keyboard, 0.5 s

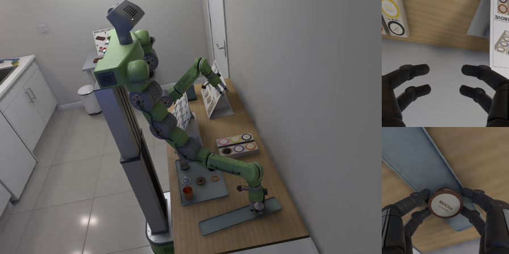R 158 1172 801, 10 99 -3, 31 -1 95, 48, tips 18 -32 146, 18 33 147, -18 32 147, -18 -32 147. L 74 911 1501, 49 86 13, -26 0 97, 46, tips 19 31 131, 18 -31 131, -18 -31 131, -18 31 131. Base. Camera 1203, -9 61 78, 99 15 0

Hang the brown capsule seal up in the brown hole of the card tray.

R> x6 thumb 0 2 0 index 0 -2 0 middle 0 -3 0 ring 0 2 0
